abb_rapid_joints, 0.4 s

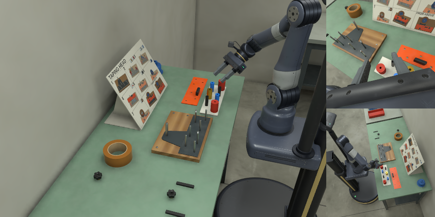R joints 50 3 124 57 65 56, 348 -79 190, 61 46 -64, 65 -76 7, 54. Torso joints 502. Base. Camera 167 1325 997, 26 -77 -58, -95 -31 -1
MoveAbsJ [50.3,3.0,124.4,57.3,65.3,55.7], vmax, fine, tool0;
g_MoveTo 53.6;
Set_torso [501.5];
Set_base [0.0,0.0,0.0];

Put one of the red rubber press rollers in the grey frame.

MoveAbsJ [39.1,7.2,138.9,80.4,37.1,51.2], vmax, fine, tool0;
Set_base [0.1,0.0,0.0];
